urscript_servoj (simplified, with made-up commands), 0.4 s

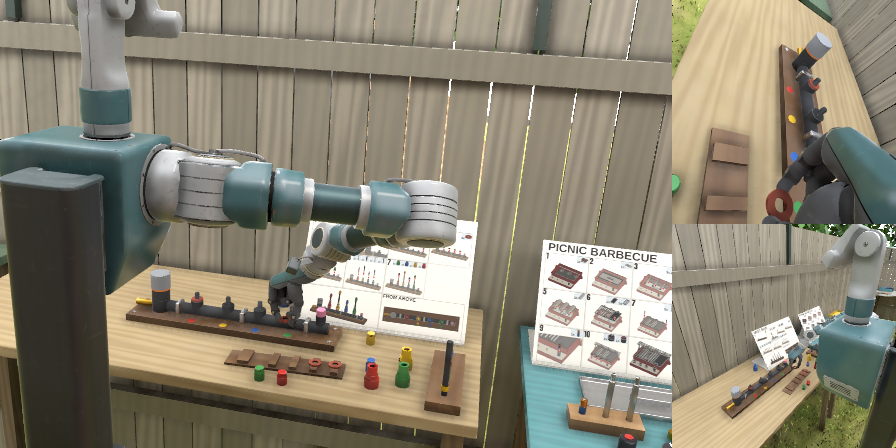R joints 78 75 -109 117 95 -32 -36, 403 -195 106, 0 0 -100, 39 92 0, 11, tips 15 29 124, 15 66 125, 7 44 63, -10 42 56, -22 42 51. Torso joints 823. Base. Camera -869 -568 745, 93 20 -30, 22 -97 5
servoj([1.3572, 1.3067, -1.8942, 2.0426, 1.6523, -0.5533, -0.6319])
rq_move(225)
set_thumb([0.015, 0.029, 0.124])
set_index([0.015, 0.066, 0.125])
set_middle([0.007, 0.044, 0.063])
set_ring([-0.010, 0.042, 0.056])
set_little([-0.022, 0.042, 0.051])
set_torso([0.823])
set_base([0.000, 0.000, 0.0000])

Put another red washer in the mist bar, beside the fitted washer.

servoj([1.4200, 1.1186, -1.9269, 2.0041, 1.4852, -0.5317, -0.3135])
rq_move(255)
set_thumb([0.016, 0.036, 0.123])
set_index([0.016, 0.059, 0.123])
set_torso([0.821])
set_base([0.000, 0.000, 0.0001])
